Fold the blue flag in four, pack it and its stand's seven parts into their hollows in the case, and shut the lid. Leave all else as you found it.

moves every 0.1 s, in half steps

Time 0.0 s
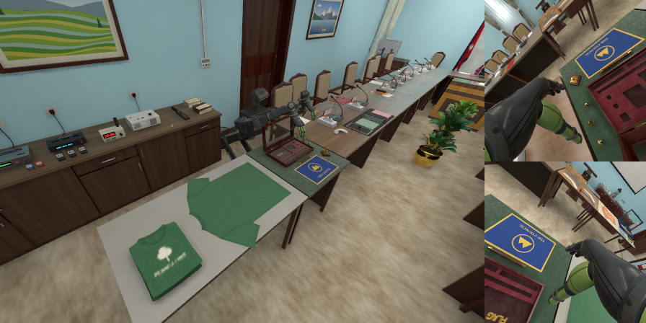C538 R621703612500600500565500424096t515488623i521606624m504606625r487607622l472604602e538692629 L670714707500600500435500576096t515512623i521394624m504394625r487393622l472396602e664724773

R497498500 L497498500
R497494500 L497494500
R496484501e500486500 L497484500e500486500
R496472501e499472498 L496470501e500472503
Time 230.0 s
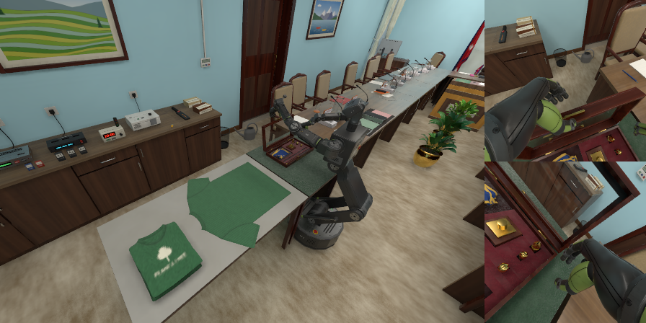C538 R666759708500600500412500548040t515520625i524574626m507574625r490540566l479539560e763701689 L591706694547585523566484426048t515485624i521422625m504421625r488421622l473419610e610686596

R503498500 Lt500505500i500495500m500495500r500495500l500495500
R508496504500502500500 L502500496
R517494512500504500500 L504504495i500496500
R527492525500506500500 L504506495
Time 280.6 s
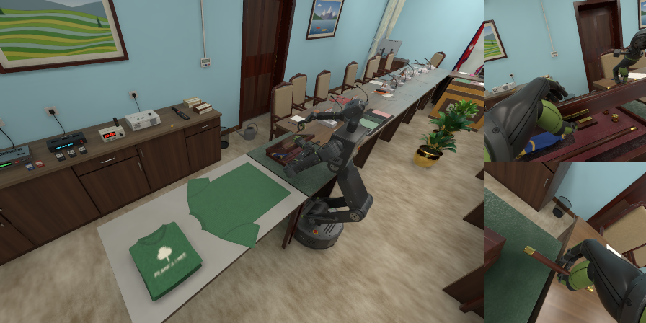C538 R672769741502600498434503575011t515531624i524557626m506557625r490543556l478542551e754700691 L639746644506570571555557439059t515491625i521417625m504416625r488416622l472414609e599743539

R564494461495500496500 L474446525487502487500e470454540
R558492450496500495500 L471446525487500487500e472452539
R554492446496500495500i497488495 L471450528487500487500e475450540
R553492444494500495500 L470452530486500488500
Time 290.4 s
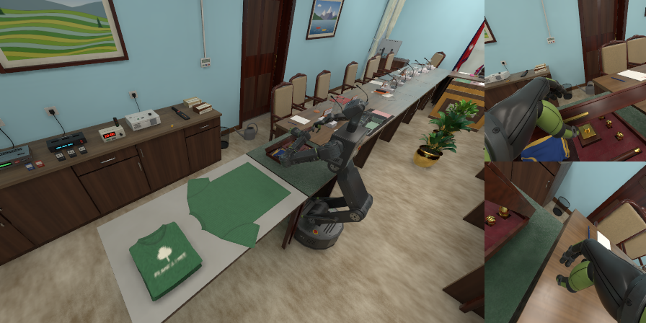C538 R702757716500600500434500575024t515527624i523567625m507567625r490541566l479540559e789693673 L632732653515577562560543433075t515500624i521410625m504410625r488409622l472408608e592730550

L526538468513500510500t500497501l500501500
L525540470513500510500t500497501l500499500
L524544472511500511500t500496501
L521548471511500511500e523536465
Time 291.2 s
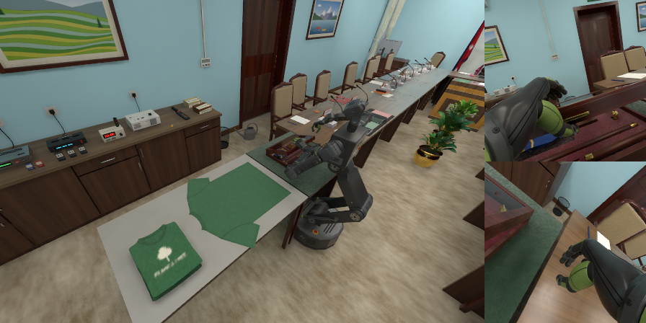C538 R701757716500600500434500575024t515527624i523567625m507567625r490541566l479540559e789693673 L641752642502567574552563442072t516497624i521410625m504410625r488409622l472408608e602747535

L510544487508498507500
L510538490508498507500
L507526492505500506500e511510491
L505516494502500503500e503502498
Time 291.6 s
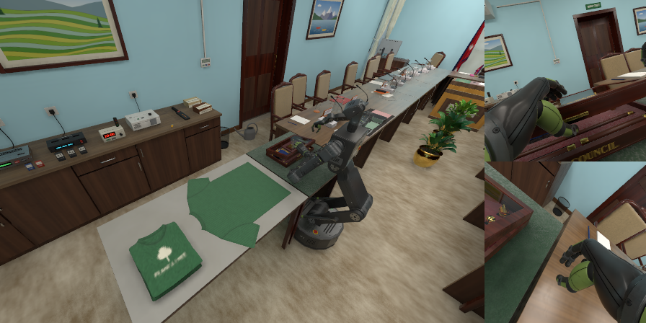C538 R702757716500600500434500575024t515527624i523567625m507567625r490541566l479540559e789693673 L643760640498563578549568446071t515496624i521410625m504410625r488409622l472408608e607751530

L500506497501500502500e502502499
Lt500498500
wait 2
L499498498
L499500498
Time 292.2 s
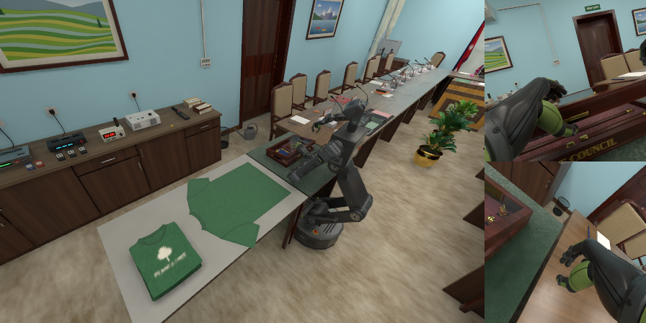C538 R701757716500600500434500575024t515527624i523567625m507567625r490541566l479540559e789693673 L644761640498562578548569446071t515496624i521410625m504410625r488409622l472408608e607751530

L499502496t500499501
L499504496
L502506496
L502508496
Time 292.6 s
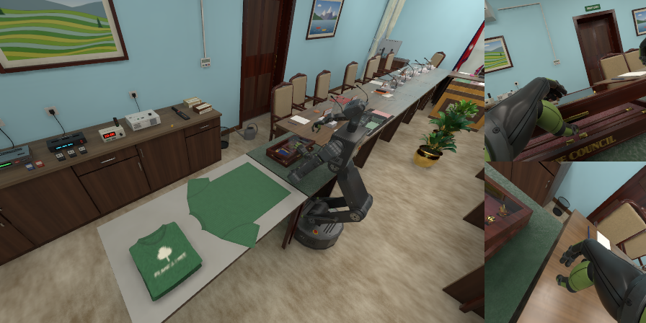C538 R702757716500600500434500575024t515527624i523567625m507567625r490541566l479540559e789693673 L644763639498562578549569446072t515497625i521410625m504410625r488409622l472408608e608752529

L504508495500500500500t500498500
L502506493
L504504492501500502500
L505504491
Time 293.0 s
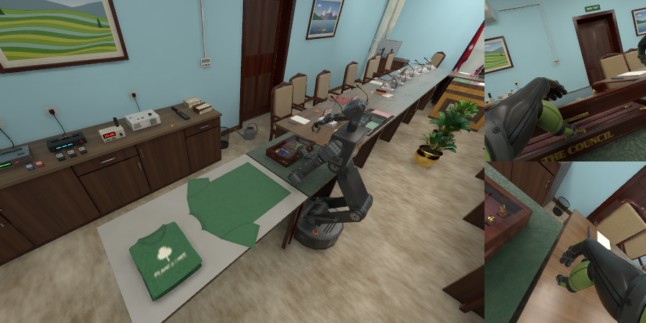C538 R701757716500600500434500575024t515527624i523567625m507567625r490541566l479540559e789693673 L645764638497562578548570447072t515496625i521410625m504410625r488409622l472408608e609753528

L505504491
L505502494t500499499
L504502492
L504504492501500502500
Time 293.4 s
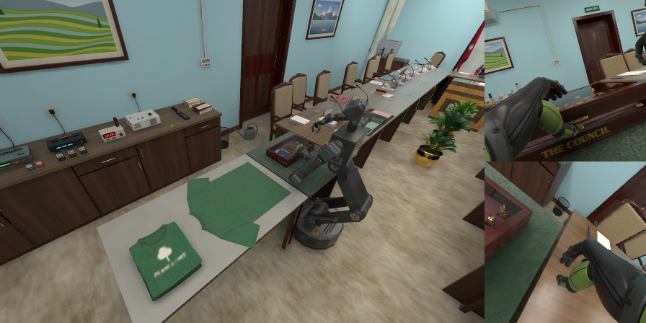C538 R701757716500600500434500575024t515527624i523567625m507567625r490541566l479540559e789693673 L646765637497562579548570447073t515498624i521410625m504410625r488409622l472408608e610753527

L502506493t500497500
L504506495
L502506496t500497501
L502508496
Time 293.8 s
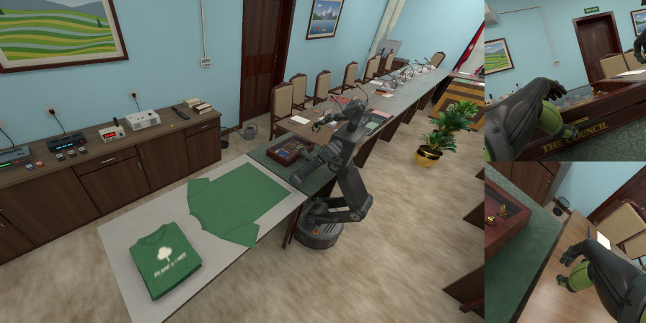C538 R701757716500600500434500575024t515527624i523567625m507567625r490541566l479540559e789693673 L647767636496561579547571447073t514497624i521410625m504410625r488409622l472408608e611754526

L500506497
L500506497
L500504497t501497500
L500502497
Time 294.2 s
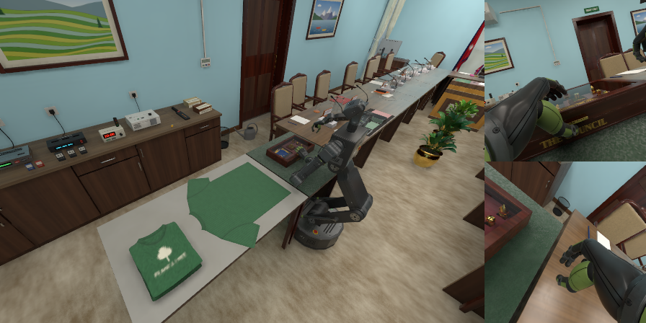C538 R701757716500600500434500575024t515527624i523567625m507567625r490541566l479540559e789693673 L647769635496561579547571447072t514496624i521410625m504410625r488409622l472408608e611754526

hold
L499500498t502499500
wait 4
Lt500500501
Le496496505
hold
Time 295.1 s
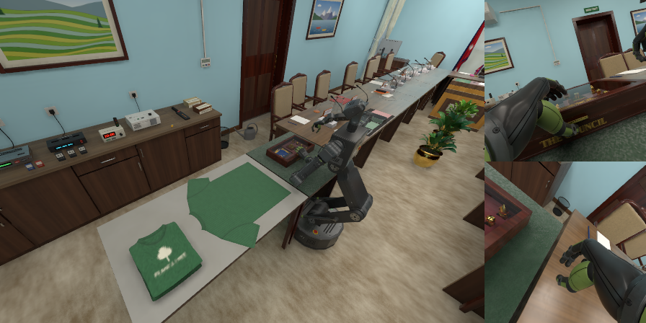C538 R702757716500600500434500575024t515527624i523567625m507567625r490541566l479540559e789693673 L647769635497561579547570447072t516496625i521410625m504410625r488409622l472408608e611754526

L497500500
hold
L499498498t499500499
Rt500488500i500512500m500512500 L502498496t499515498i500487500m500486500r500489500l500490496
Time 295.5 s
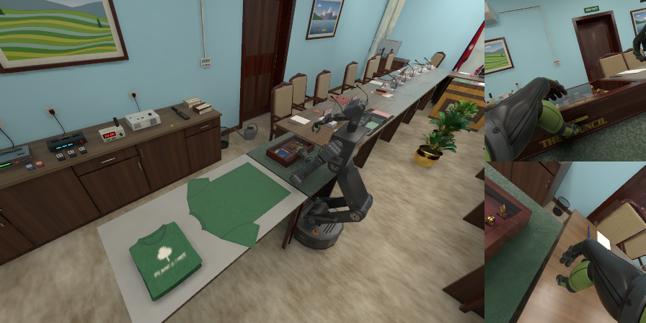C538 R702757716500600500434500575024t515527624i523567625m507567625r490541566l479540559e789693673 L647769636497561579547570447072t516496625i521410625m504410625r488409622l472408608e611754526

Rt500476500i500524500m500524500 L506498495t499520497m500484500r500484500l499488494
Rt500467500i500532500m500533500 L514494495t500514498
Rt500473499i500527499m500527500 L524488495t500504500i500496499
Rt500484498 L530480500l500499500
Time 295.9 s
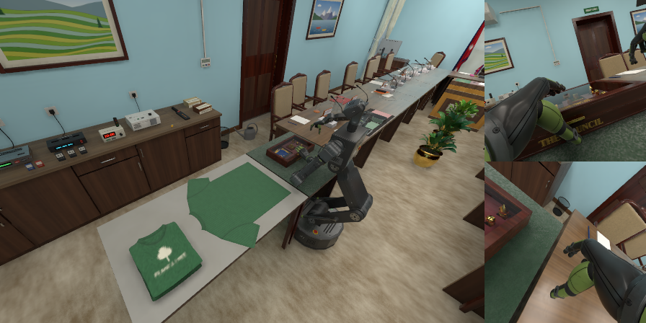C538 R701757716500600500434500575092t515494625i524601626m507601626r490541566l479540559e789693673 L650768635497561579547570447096t515514622i521396625m504394625r488394622l472396602e612755526

L532470508
L528462514l500499500
L522460516e508510537
L519458518e506508541
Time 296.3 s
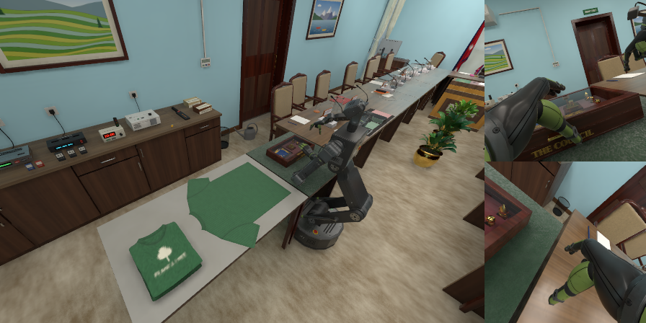C538 R702757716500600500434500575096t515488623i524605625m507606626r490541566l479540559e789693673 L656761638497561579548570447096t515513623i521396625m504394625r488394622l472396602e615758533

L520458520e512508541
L521456521e516508543
L520458523e514506545
L517460522e514504545
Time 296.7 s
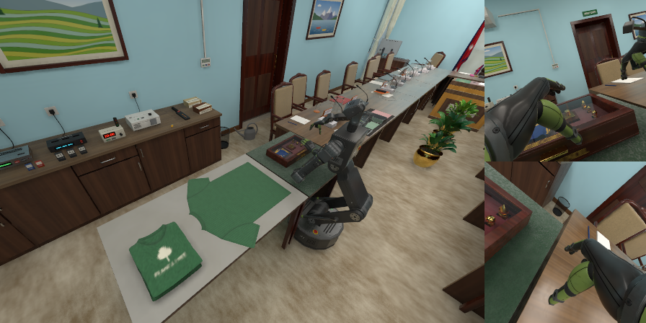C538 R702757716500600500434500575096t515488623i524605625m507606626r490541566l479540559e789693673 L661752643497562579547570447096t515513623i521396625m504394625r488394622l472396603e618760542

L513460523e513502546
L511460524e513500546
L511466521e513500540
L508474517e509498531
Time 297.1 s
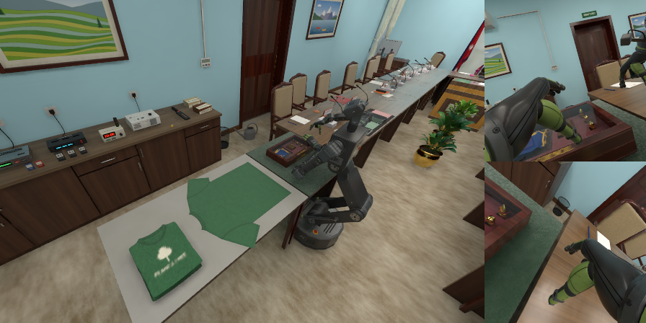C538 R702757716500600500434500575096t515488623i524605625m507606626r490541566l479540559e789693673 L664744648497562579547570447096t515513623i521396625m504394625r488394622l472396603e621760551

L503482510
L501490504
L500494500
hold
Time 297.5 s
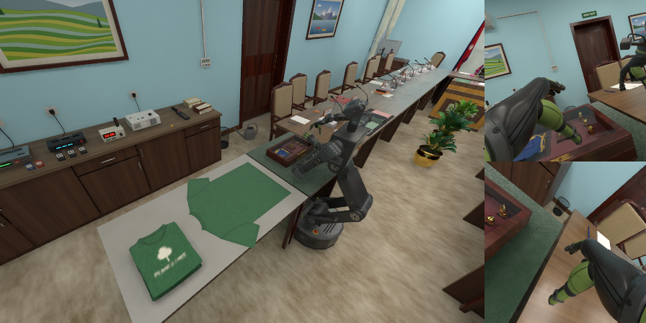C538 R701757716500600500434500575096t515488623i524605625m507606626r490541566l479540559e789693673 L665742650497562579547570447096t515513623i521396625m504394625r488394622l472396603e622759554

hold
hold
hold
hold
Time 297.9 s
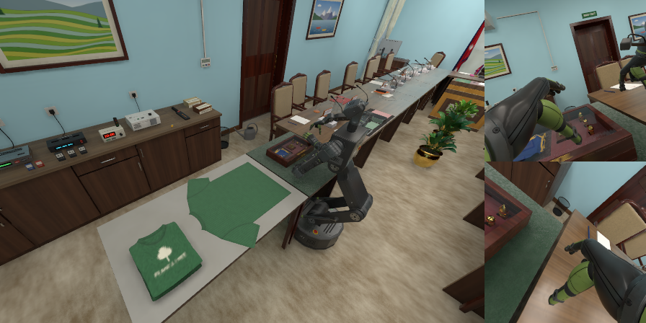C538 R701757716500600500434500575096t515488623i524605625m507606626r490541566l479540559e789693673 L665742650497561579547570447096t515513623i521396625m504394625r488394622l472396603e622759554

hold
hold
hold
hold
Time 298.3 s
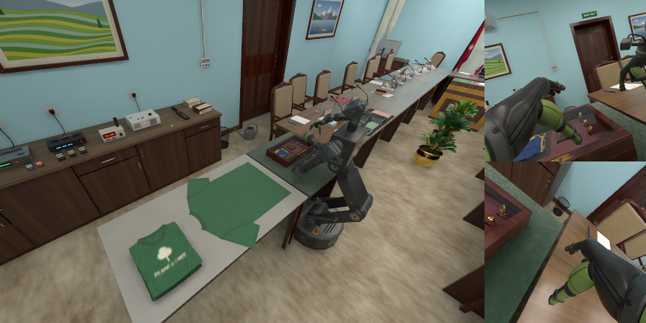C538 R701757716500600500434500575096t515488623i524605625m507606626r490541566l479540559e789693673 L665742650497561579547570447096t515513623i521396625m504394625r488394622l472396603e622759554

done
